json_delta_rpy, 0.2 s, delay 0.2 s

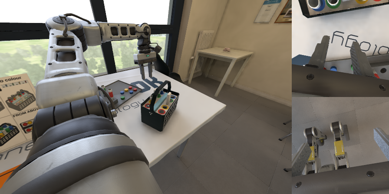R 351 -198 1047, 0 0 -100, 0 -100 0, 110. L 362 504 965, 1 -17 -99, -100 -4 -1, 38. Base. Head 58 36. Camera 86 74 1191, 43 69 -59, 85 -53 0

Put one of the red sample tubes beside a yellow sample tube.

{"left": {"position": {"x": -25.9, "y": 19.5, "z": 1.3}, "rotation": {"roll": -0.2, "pitch": 0.4, "yaw": 7.3}}}
